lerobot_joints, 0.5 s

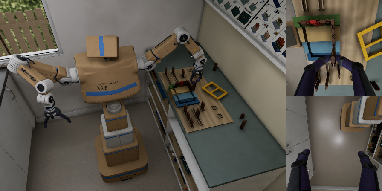R joints -8 133 17 136 -60 31 65, 255 -380 269, 0 0 -100, 0 100 0, 126, tips 0 -74 146, 0 74 147. L joints 2 133 -84 100 -7 34 0, 47 678 174, 0 -2 -100, 1 100 -2, 6, tips 0 8 145, 0 -14 146. Torso joints 586. Base. Camera 1193 -68 1390, -67 18 -72, 27 96 -1
{"right_j1.pos": -8.5, "right_j2.pos": 132.6, "right_j3.pos": 17.5, "right_j4.pos": 136.1, "right_j5.pos": -59.7, "right_j6.pos": 31.0, "right_j7.pos": 64.9, "right_grip.pos": 100, "right_thumb_x.pos": 0.0, "right_thumb_y.pos": -74.4, "right_thumb_z.pos": 146.1, "right_index_x.pos": 0.0, "right_index_y.pos": 73.6, "right_index_z.pos": 146.7, "left_j1.pos": 1.8, "left_j2.pos": 133.3, "left_j3.pos": -84.0, "left_j4.pos": 100.1, "left_j5.pos": -6.7, "left_j6.pos": 34.3, "left_j7.pos": -0.1, "left_grip.pos": 4, "left_thumb_x.pos": 0.0, "left_thumb_y.pos": 8.5, "left_thumb_z.pos": 145.3, "left_index_x.pos": 0.0, "left_index_y.pos": -13.7, "left_index_z.pos": 145.7, "t1.pos": 585.8, "forward.pos": 0.0, "left.pos": 0.0, "turn_left.pos": 0.0}

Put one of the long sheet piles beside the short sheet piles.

{"right_j1.pos": -8.5, "right_j2.pos": 132.6, "right_j3.pos": 17.5, "right_j4.pos": 136.1, "right_j5.pos": -59.7, "right_j6.pos": 31.0, "right_j7.pos": 64.9, "right_grip.pos": 100, "right_thumb_x.pos": 0.0, "right_thumb_y.pos": -74.4, "right_thumb_z.pos": 146.1, "right_index_x.pos": 0.0, "right_index_y.pos": 73.6, "right_index_z.pos": 146.8, "left_j1.pos": 1.8, "left_j2.pos": 131.3, "left_j3.pos": -84.1, "left_j4.pos": 99.9, "left_j5.pos": -6.7, "left_j6.pos": 32.6, "left_j7.pos": -0.1, "left_grip.pos": 0, "left_thumb_x.pos": 0.0, "left_thumb_y.pos": -11.0, "left_thumb_z.pos": 134.7, "left_index_x.pos": 0.0, "left_index_y.pos": 15.1, "left_index_z.pos": 129.9, "t1.pos": 585.8, "forward.pos": 0.1, "left.pos": 0.0, "turn_left.pos": 0.0}
